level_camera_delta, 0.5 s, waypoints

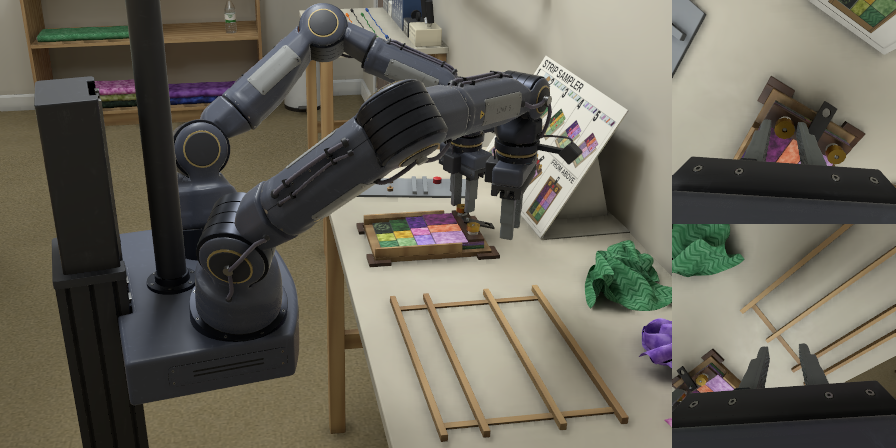R 280 613 1263, 0 100 0, -41 0 -91, 37. L 251 718 1590, 0 100 0, 54 0 -84, 32. Base. Camera 1629, -1 43 90, 100 1 0

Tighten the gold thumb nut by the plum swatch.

R500500500 L499500500500411500501 B500500500
